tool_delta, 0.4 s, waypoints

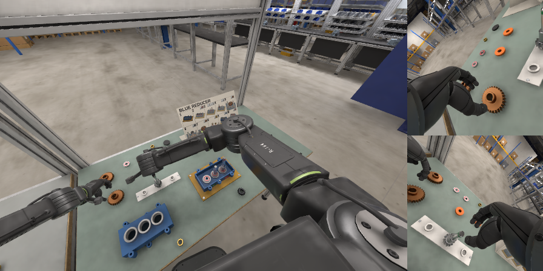R -231 546 314, 0 100 0, -53 1 85, 27, tips 13 19 105, 20 59 105, 5 59 106, -9 34 55, -18 33 50. L -431 611 241, 0 100 0, 17 0 -99, 42, tips 13 -12 105, 20 -67 105, 5 -67 105, -9 -34 55, -18 -33 50. Base. Head -20 45. Camera 1563, 0 71 70, 100 0 0

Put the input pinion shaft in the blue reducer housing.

R504502542493498500501t500500500i500500500r500501499l500500500 L468449501500500483499t500500500i500500500r500500500l501500499 B500500500
